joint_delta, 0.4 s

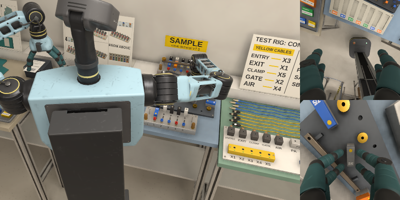R joints 48 65 -59 72 -103 77 56, 480 -485 44, 0 0 -100, -61 79 0, 25, tips 19 -21 131, 19 21 131, -19 20 131, -19 -20 131. L joints 104 60 -78 124 -70 106 -23, 362 203 341, 0 0 -100, 0 -100 0, 112, tips 19 66 131, 19 -66 131, -19 -66 131, -19 66 131. Torso joints 798. Base. Camera -620 -89 992, 75 -11 -66, -11 -99 4

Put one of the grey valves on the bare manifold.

R492494497492498487499499t500501500i500500500m500499500r500500500
